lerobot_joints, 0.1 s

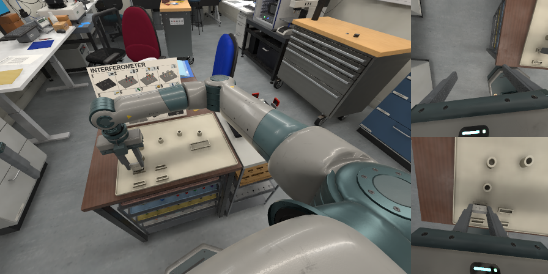R joints 79 13 -87 98 -101 92 -82, 560 27 798, 0 0 -100, -24 -97 0, 39. L joints 84 55 -71 110 91 -104 54, 562 331 937, 0 0 -100, -1 -100 0, 128. Torso joints 617. Camera 124 -38 1340, 58 -34 -74, -50 -86 0
{"right_j1.pos": 79.1, "right_j2.pos": 13.4, "right_j3.pos": -86.9, "right_j4.pos": 97.8, "right_j5.pos": -100.7, "right_j6.pos": 91.7, "right_j7.pos": -82.1, "right_grip.pos": 30, "left_j1.pos": 84.2, "left_j2.pos": 55.4, "left_j3.pos": -71.4, "left_j4.pos": 109.8, "left_j5.pos": 91.4, "left_j6.pos": -104.0, "left_j7.pos": 53.6, "left_grip.pos": 100, "t1.pos": 616.6}

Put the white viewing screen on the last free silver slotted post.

{"right_j1.pos": 82.4, "right_j2.pos": 14.2, "right_j3.pos": -84.5, "right_j4.pos": 99.6, "right_j5.pos": -96.9, "right_j6.pos": 94.5, "right_j7.pos": -81.3, "right_grip.pos": 0, "left_j1.pos": 84.2, "left_j2.pos": 55.4, "left_j3.pos": -71.4, "left_j4.pos": 109.8, "left_j5.pos": 91.4, "left_j6.pos": -104.0, "left_j7.pos": 53.6, "left_grip.pos": 100, "t1.pos": 616.6}
